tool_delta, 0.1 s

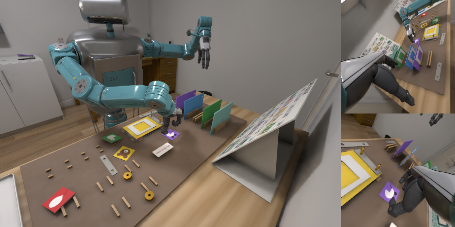R 19 391 521, 0 100 1, 62 0 78, 37, tips 15 11 113, 15 83 114, 6 43 74. L 181 200 881, 0 100 0, -9 0 100, 96, tips 15 12 123, 21 -106 124, 4 -106 125. Base. Camera 1230, 2 52 86, 100 -4 0

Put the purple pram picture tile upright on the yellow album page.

R500501502500500500501t500500500i500500500m500500500 B500500500
